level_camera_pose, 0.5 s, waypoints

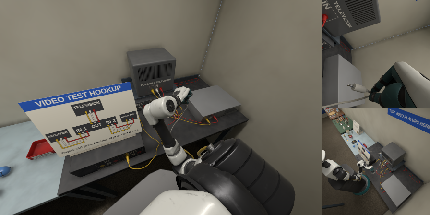R 138 385 414, 65 72 25, 12 -42 90, 0, tips 15 41 126, 17 55 126, 6 45 63, -10 43 56, -22 42 51. Base. Head -38 45. Camera 669, 1 73 69, 100 -1 0
R535596354565572525512458590000t500500500i500500500m500500500r500500500l500500500 B500500500 E500500

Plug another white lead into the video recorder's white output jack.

R538600352568570523513458590000t501513495i501485495l501499501
